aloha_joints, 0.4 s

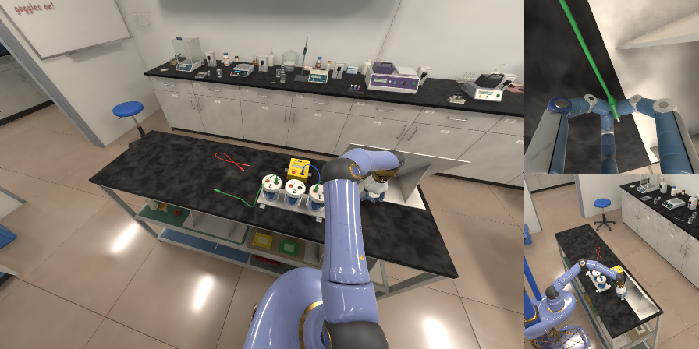R joints -16 65 -61 78 58 65 3, 609 -180 24, 6 -6 -100, 61 -79 9, 7, tips 0 -11 131, 10 10 132, -9 -2 129. Torso joints 531. Base. Head 15 47. Camera 17 171 705, 66 18 -73, 26 -97 0
[-0.272, 1.140, -1.069, 1.353, 1.010, 1.141, 0.047, 0.05, 0.000, -0.011, 0.131, 0.010, 0.010, 0.132, -0.009, -0.002, 0.129, 0.531, 0.000, 0.000, 0.000, 0.260, 0.821]

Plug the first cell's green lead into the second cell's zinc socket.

[-0.322, 1.097, -1.102, 1.519, 1.034, 1.096, 0.042, 0.00, 0.000, -0.003, 0.125, -0.002, -0.005, 0.121, 0.004, 0.003, 0.124, 0.531, 0.000, 0.000, 0.000, 0.259, 0.821]
